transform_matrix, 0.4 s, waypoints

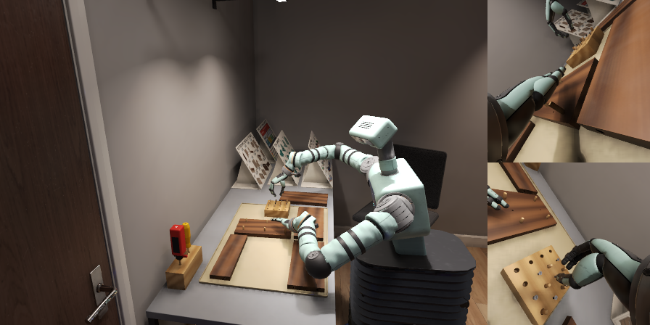R 560 -277 108, 0 0 -100, 97 26 0, 17, tips 13 24 104, 20 54 105, 6 54 105. L 502 -42 8, 26 -25 -93, -66 66 -36, 25, tips 47 -87 62, 22 -121 81, 4 -129 86. Base. Camera 349 1390 821, 21 -93 -31, -98 -21 -4
right matrix: -0.259 0.966 -0.003 0.560 0.966 0.259 -0.002 -0.277 -0.001 -0.003 -1.000 0.108; gripper: 0.017; thumb: 0.013 0.024 0.104; index: 0.020 0.054 0.105; middle: 0.006 0.054 0.105
left matrix: -0.703 -0.663 0.257 0.502 -0.711 0.657 -0.251 -0.042 -0.002 -0.359 -0.933 0.008; gripper: 0.025; thumb: 0.047 -0.087 0.062; index: 0.022 -0.121 0.081; middle: 0.004 -0.129 0.086
base: 0.000 0.000 0.000

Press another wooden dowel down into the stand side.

left matrix: -0.703 -0.662 0.257 0.503 -0.711 0.657 -0.251 -0.042 -0.003 -0.359 -0.933 -0.024; gripper: 0.024; thumb: 0.046 -0.087 0.062
